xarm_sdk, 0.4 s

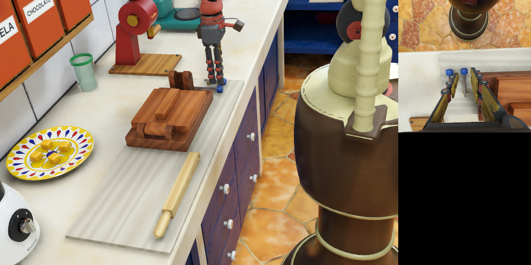R 453 26 79, 0 0 -100, -21 98 0, 32. Camera -206 1177 800, 45 -68 -58, -87 -48 -11
arm.set_servo_cartesian([453.4, 26.2, 78.8, -179.9, -0.1, -167.8])
arm.set_gripper_position(208)

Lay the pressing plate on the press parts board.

arm.set_servo_cartesian([453.7, 26.8, 93.0, -179.8, -0.2, -165.8])
arm.set_gripper_position(298)
